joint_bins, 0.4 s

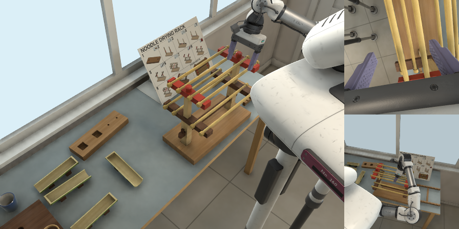R joints 80 103 -59 116 -48 102 -58, 570 -63 389, -8 27 -96, 96 29 0, 85. Torso joints 681. Base. Camera -159 610 1100, 61 -32 -72, -47 -88 0

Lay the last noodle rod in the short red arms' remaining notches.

133 150 140 145 118 137 139 254 128 128 128 128
